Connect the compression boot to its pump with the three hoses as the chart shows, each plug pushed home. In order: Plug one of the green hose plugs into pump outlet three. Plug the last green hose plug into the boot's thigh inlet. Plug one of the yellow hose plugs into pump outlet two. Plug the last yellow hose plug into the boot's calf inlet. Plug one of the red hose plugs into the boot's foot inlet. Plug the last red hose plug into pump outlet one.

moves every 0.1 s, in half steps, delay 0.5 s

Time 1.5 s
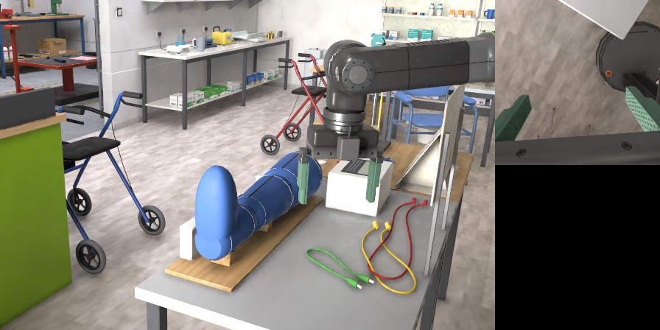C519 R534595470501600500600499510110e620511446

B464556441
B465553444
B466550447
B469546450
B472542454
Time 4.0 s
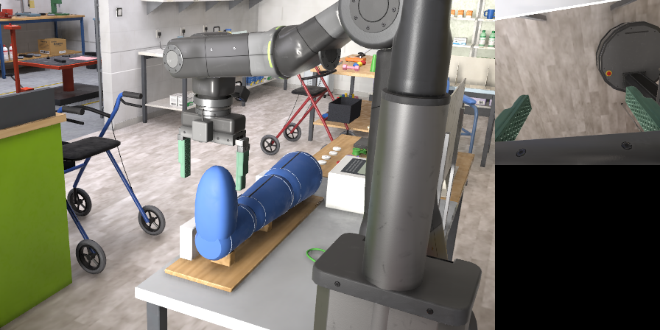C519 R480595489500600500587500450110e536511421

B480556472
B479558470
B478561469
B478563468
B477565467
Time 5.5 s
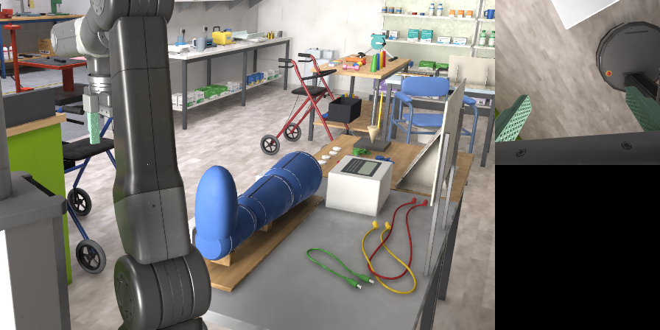C519 R419595539500600500565499424110e449511455

B477565467
B478563468
B478560469
B479558470
B480555472
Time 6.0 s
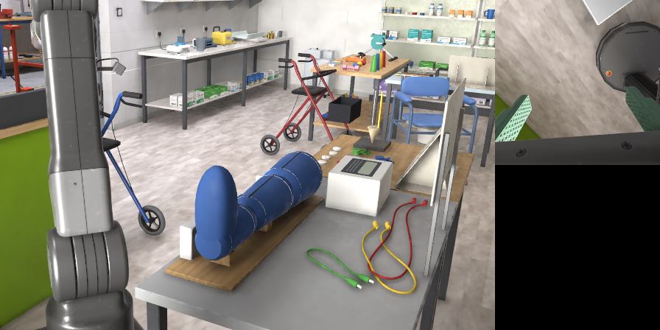C519 R401595563500600500554499416110e419511476

B481552474
B482549475
B484545477
B485541479
B486537481
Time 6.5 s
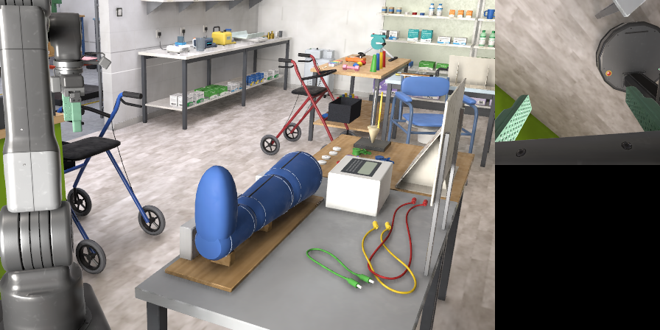C519 R387595586500600500544499410110e396511497

B487533483
B489529485
B491525487
B493520490
B494515492
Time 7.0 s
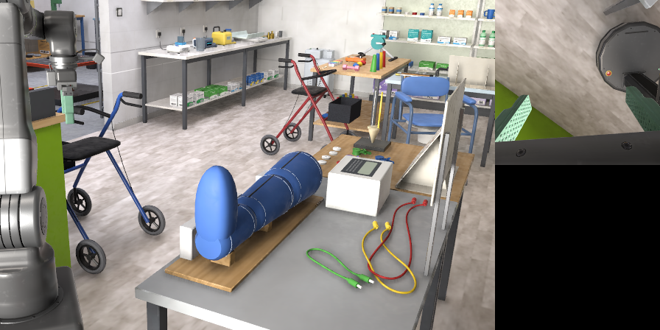C519 R379595604500600499536499407110e380511514

B496510494
B498506497
B500503499
B501505497
B501510493
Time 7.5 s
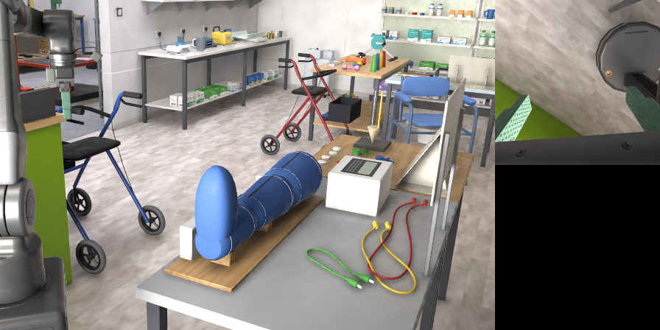C519 R376595613500600499532499405110e372511524

B502516489
B503522485
B504528481
B505533477
B506538473
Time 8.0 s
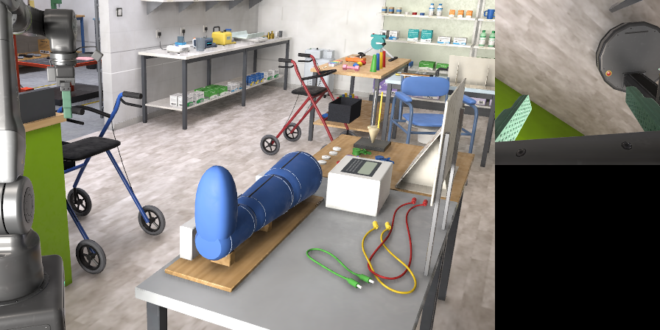C519 R377595616500600500530500405110e371511528

B507543470
B508548467
B508552464
B509556462
B510559460
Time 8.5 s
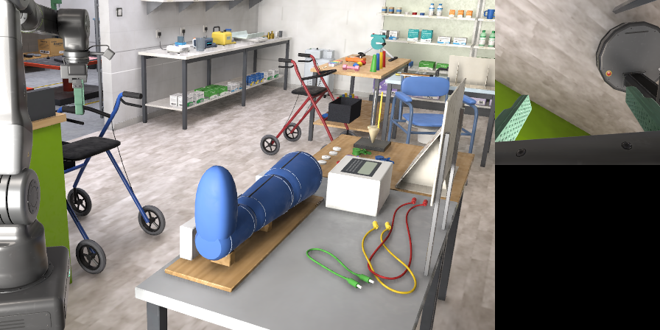C519 R383595631500600500523500403110e371511543

B511562457
B511565455
B512568453
B512570452
B512571451
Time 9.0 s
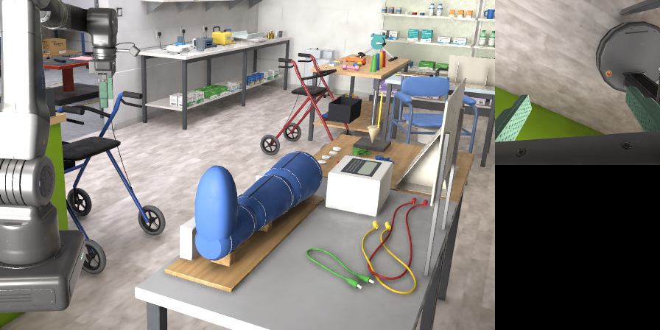C519 R398595656500600500509499400110e374511570

B513571451
B513572450
B513572450
B513571451
B512570452
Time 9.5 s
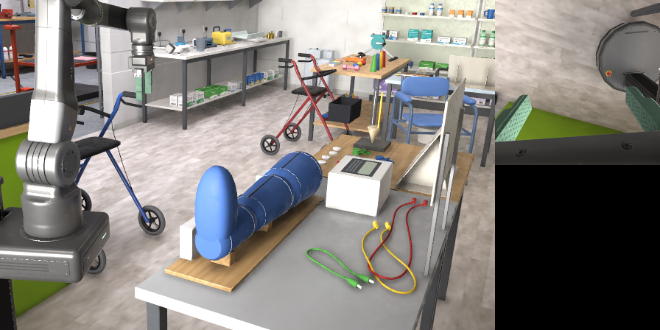C519 R422595684500600499491499400110e383511604

B512569452
B512567453
B511564455
B510562458
B510559460
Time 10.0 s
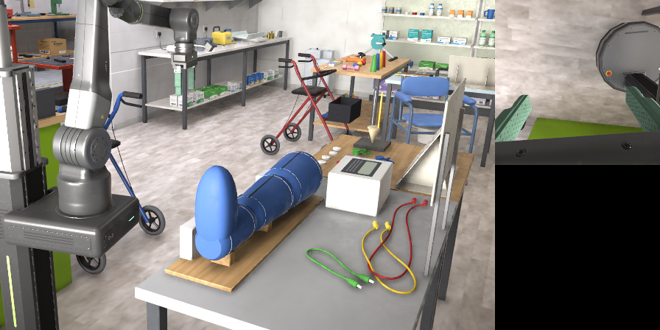C519 R452595709500600499472499404110e399511638

B509555462
B508551465
B508546468
B507542471
B506537474
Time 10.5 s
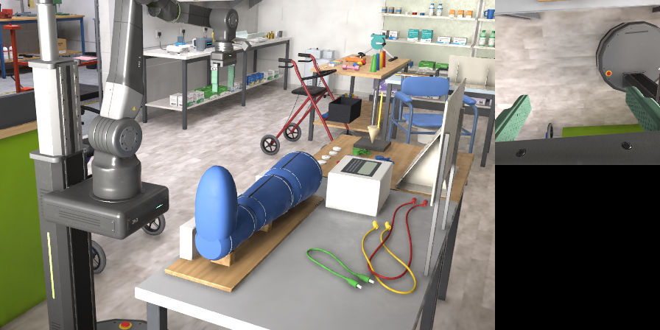C519 R480595725500600499458499409110e414511660

B505532478
B504526482
B503521485
B502515489
B501509494
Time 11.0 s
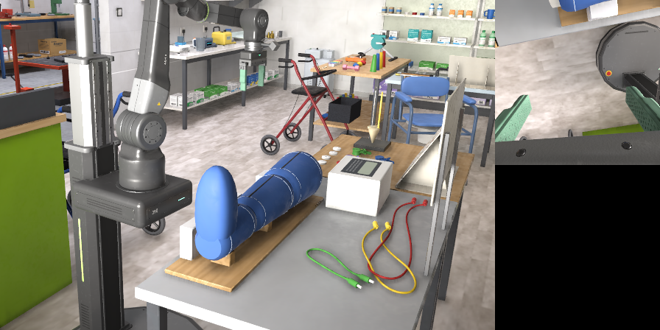C519 R506595734500600499446499416110e434511681

hold
hold
hold
R500500500
hold
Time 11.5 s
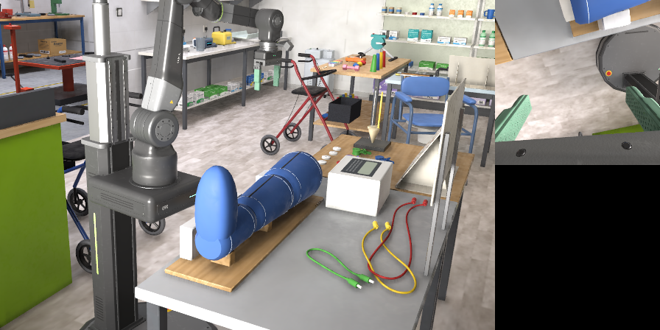C519 R516595737500600499442499419110e442511687

hold
hold
R516514484500488498460
R536530470498476498460
R556544452498462496460
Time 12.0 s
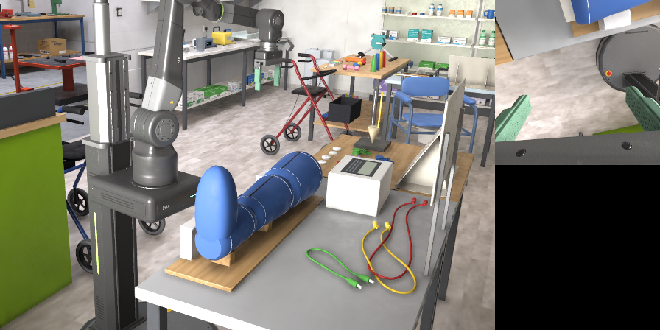C519 R516595737500600499442499418110e442511688

R571554440499452494500
R574560434499448494460
R572562436499446494475
R572562436499446492500
R574562434499446490500
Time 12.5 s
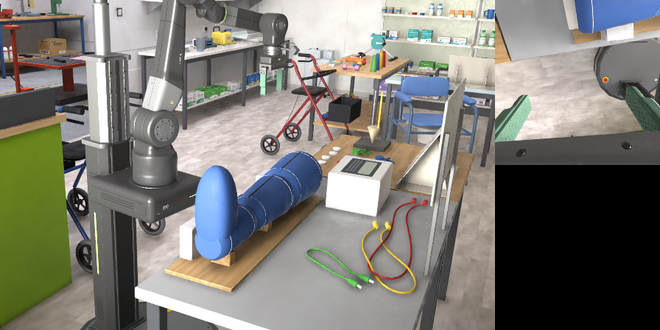C519 R523601732501600499457500410107e446512689

R576564432501444492500
R576564432501444492500
R576564432501446492500
R574564434503446492500
R574564436503446492500
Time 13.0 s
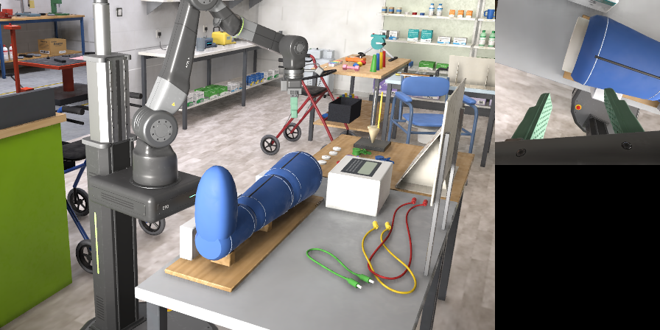C519 R543618714508600501506500400060e461516690

R574564436503446492500
R576564436505444494500
R576564434505446494500
R569568439505450494500
R556570450505456494500
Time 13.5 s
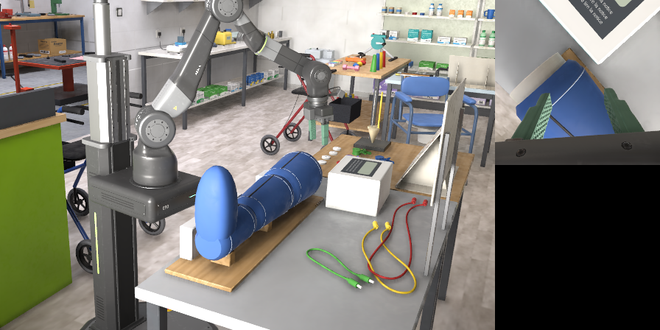C519 R562635698511599507551501414060e477523688

R538574468502470496500
R520574486500484498500
R508566501500492498500
R503556508
R499542506
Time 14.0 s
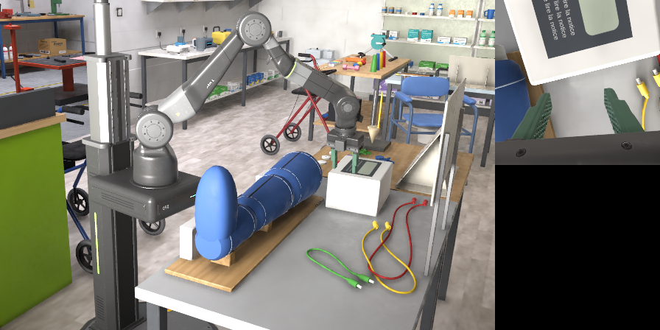C519 R584655680509598518588501452060e504543678

R498526502
R498510500
hold
hold
hold
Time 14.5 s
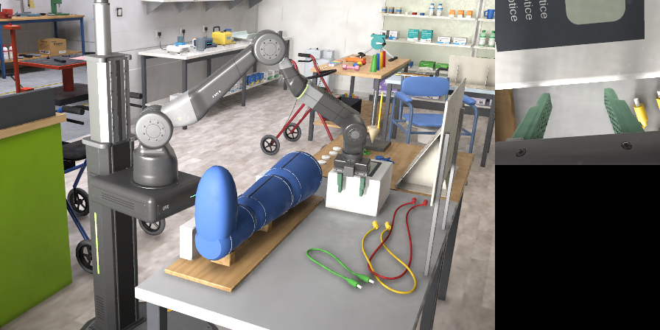C519 R588673679508598519592500460060e513554678

hold
hold
R496496500
hold
R496496500
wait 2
R500498502
R502498504
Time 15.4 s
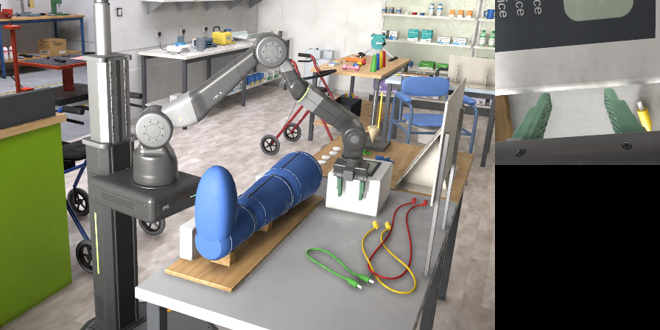C519 R587674679509598519591500459060e513554678

R501498508
R503498512
R504498515
R504498517
R506498521
R509498527
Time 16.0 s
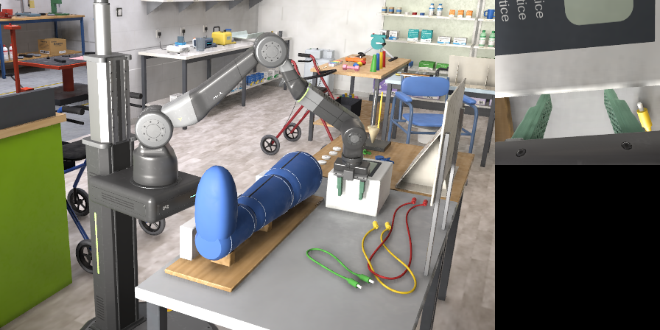C519 R588674680509598519591500460060e514555679

R514496538
R519496546
R522496553
R522498553504500496500
R519500546
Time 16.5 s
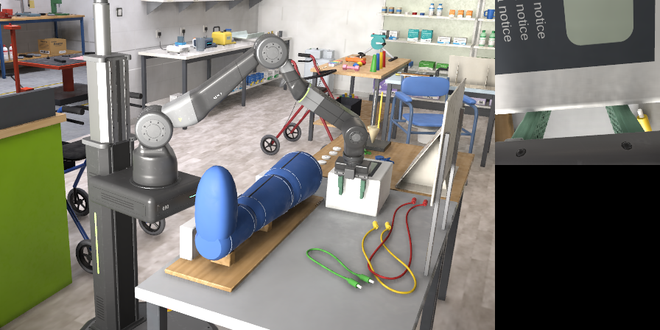C519 R589674683508598518591500459060e514556681

R516500540
R510500533
R507498525
R504496517
R499494506
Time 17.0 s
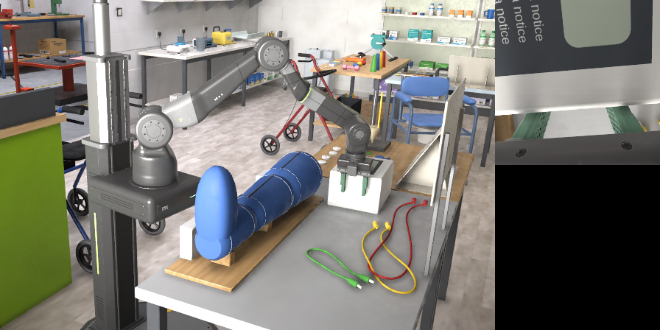C519 R592674689507598516591500459060e515558685

R491486489
R487474476
R485458474
R488446485
R493452493
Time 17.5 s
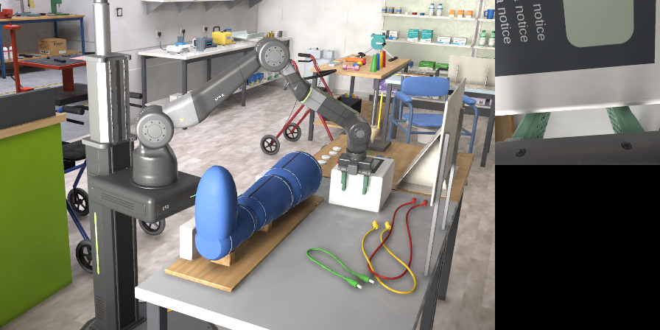C519 R593674692508598517591500459060e515558686

R496470498
R498484498
R498494500
hold
hold
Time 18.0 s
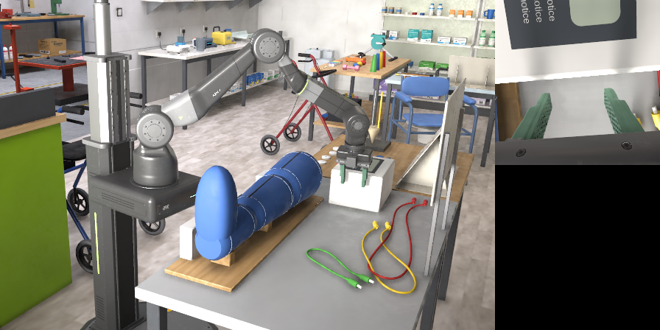C519 R590664687509598519591500459060e510551682

R493500473500512500503
R488502442500528500494
R484502412500544500500
R482504393500554500491
R477504381498558500500
R474506378498560500491
